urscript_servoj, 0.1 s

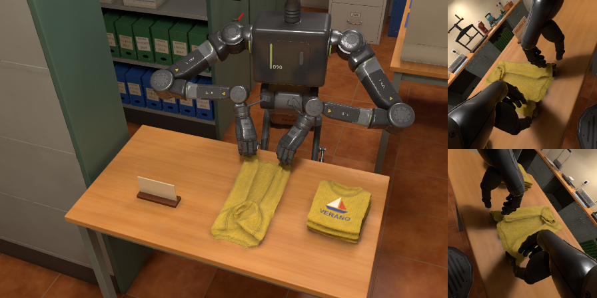R joints 58 52 -90 143 26 -78 69, 290 -115 55, -6 -3 -100, 91 42 -7, 28, tips 15 25 125, 21 68 125, 4 68 126, -13 69 122, -28 71 109. L joints 50 39 -79 134 28 -74 49, 314 33 55, 0 0 -100, -75 66 0, 28, tips 15 -26 125, 21 -69 125, 4 -69 126, -13 -69 122, -28 -71 109. Torso joints 306. Base. Camera 1717 157 1260, -75 -20 -64, -22 98 -5
servoj([1.0090, 0.9044, -1.5658, 2.4904, 0.4462, -1.3587, 1.2037]) # right
rq_move(181) # right
set_thumb([0.015, 0.025, 0.125]) # right
set_index([0.021, 0.068, 0.125]) # right
set_middle([0.004, 0.068, 0.126]) # right
set_ring([-0.013, 0.069, 0.122]) # right
set_little([-0.028, 0.071, 0.109]) # right
servoj([0.8708, 0.6777, -1.3762, 2.3332, 0.4842, -1.2976, 0.8539]) # left
rq_move(180) # left
set_thumb([0.015, -0.026, 0.125]) # left
set_index([0.021, -0.069, 0.125]) # left
set_middle([0.004, -0.069, 0.126]) # left
set_ring([-0.013, -0.069, 0.122]) # left
set_little([-0.028, -0.071, 0.109]) # left
set_torso([0.306])
set_base([0.000, 0.000, 0.0000])

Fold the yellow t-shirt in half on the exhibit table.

servoj([0.9890, 0.9125, -1.5744, 2.4912, 0.4006, -1.3424, 1.2097]) # right
rq_move(180) # right
set_thumb([0.015, 0.026, 0.125]) # right
set_index([0.021, 0.067, 0.125]) # right
servoj([0.8575, 0.6806, -1.3826, 2.3324, 0.4581, -1.2859, 0.8559]) # left
set_thumb([0.015, -0.025, 0.125]) # left
